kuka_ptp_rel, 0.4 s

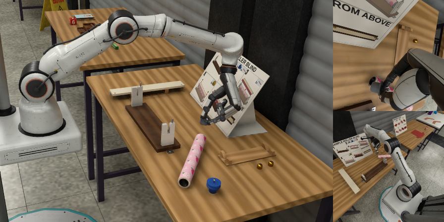R joints 13 51 56 -50 99 -5, 661 -197 111, -66 11 -74, 54 -63 -57, 5, tips 21 44 177, 24 77 178, 9 64 89, -14 61 80, -31 59 73. Torso joints 504. Base. Camera -97 -1379 879, 38 79 -47, 91 -41 5

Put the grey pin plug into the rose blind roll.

PTP_REL {A1 12.68, A2 -5.23, A3 6.01, A4 16.04, A5 -11.79, A6 -10.35}
GRIP(0.0)
